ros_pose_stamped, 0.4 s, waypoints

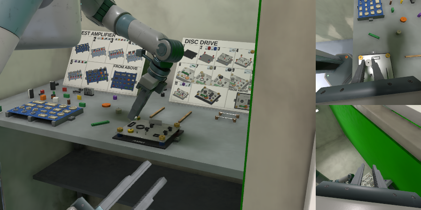R 221 -215 169, 81 36 46, 59 -43 -69, 30. L 350 361 78, -37 31 -88, 65 76 -1, 24. Base. Camera 23 -802 512, 32 89 -31, 94 -33 1
right_pose: {position: {x: 0.2210, y: -0.2152, z: 0.1693}, orientation: {x: -0.505, y: 0.120, z: -0.678, w: 0.521}}
right_gripper: {position: 0.0302}
left_pose: {position: {x: 0.3501, y: 0.3611, z: 0.0781}, orientation: {x: -0.338, y: -0.908, z: -0.084, w: 0.233}}
left_gripper: {position: 0.0238}
base: {forward: 0.0000, left: 0.0000, turn_left: 0.000}

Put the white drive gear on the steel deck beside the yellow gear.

right_pose: {position: {x: 0.2208, y: -0.2152, z: 0.1693}, orientation: {x: -0.505, y: 0.120, z: -0.678, w: 0.521}}
left_pose: {position: {x: 0.3364, y: 0.3342, z: 0.0635}, orientation: {x: -0.300, y: -0.918, z: -0.082, w: 0.246}}
left_gripper: {position: 0.0000}
base: {forward: -0.0001, left: 0.0001, turn_left: 0.000}
